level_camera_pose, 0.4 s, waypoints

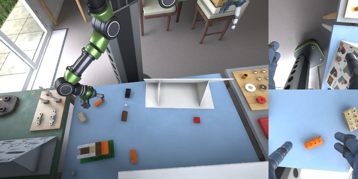R -316 761 370, 0 100 -1, -96 0 -27, 83, tips 0 -51 146, 12 50 147, -12 49 146. L 463 535 738, 0 100 0, 4 0 -100, 126, tips 0 75 145, 12 -74 147, -12 -74 147. Base. Camera 863, -9 86 51, 99 10 0
R421690342500600499404500473083t500500500i500500500m500500500 L616634434500600500504500400126t500500500i500500500m500500500 B500500500

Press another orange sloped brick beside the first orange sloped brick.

R418698353500600500417500445084i500501500
